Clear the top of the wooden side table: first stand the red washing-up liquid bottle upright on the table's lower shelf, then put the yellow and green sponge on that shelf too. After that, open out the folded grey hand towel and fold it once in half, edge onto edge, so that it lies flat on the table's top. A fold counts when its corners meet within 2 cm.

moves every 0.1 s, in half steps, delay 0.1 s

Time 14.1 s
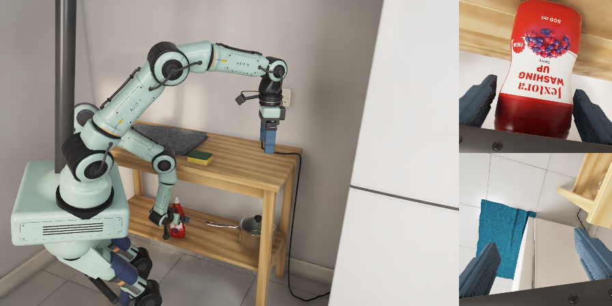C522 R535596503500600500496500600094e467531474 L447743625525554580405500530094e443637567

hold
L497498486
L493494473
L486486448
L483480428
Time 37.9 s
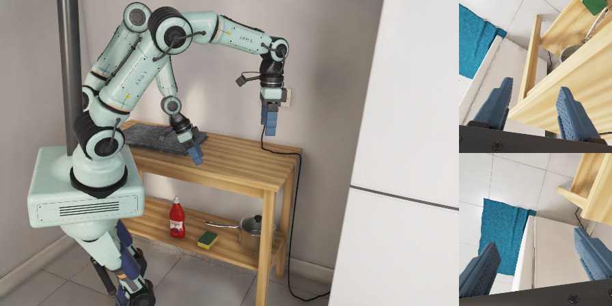C522 R535582503500600500496500600094e469511470 L480631555542591500499500600057e430508559

L497478605498504537500
L494480610497494533500
L489484606497482529500
L485490601498468520500
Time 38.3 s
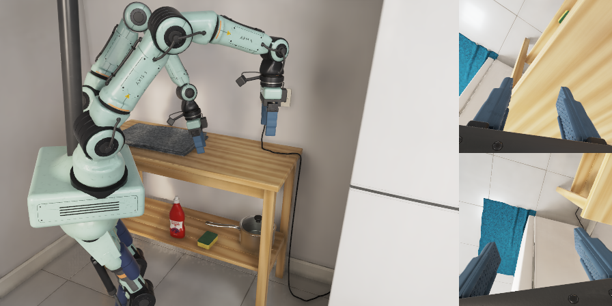C522 R535582503500600500496500600094e469511470 L480628574522598499499501600057e427508563

L481494596499460515500
L480496594498452511500
L480498592497450510500
L480498592498448507500
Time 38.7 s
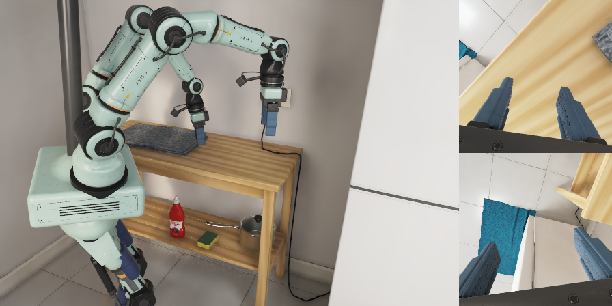C522 R535582503500600500496500600094e469511470 L477627592512599502474501597057e429509566

L480498592498448507500
L480498592498448507500
L479498590498448507500
L477498591499448509500
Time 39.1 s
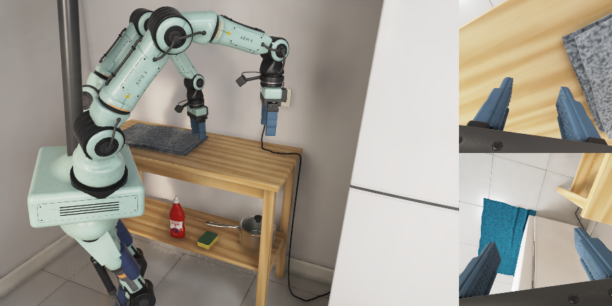C522 R535582503500600500496500600094e469511470 L474626608506600504444500583057e432513570

L479498590499448509500
L480498592498448507500e533538527
L478498588498450507500
L480498581498454507500
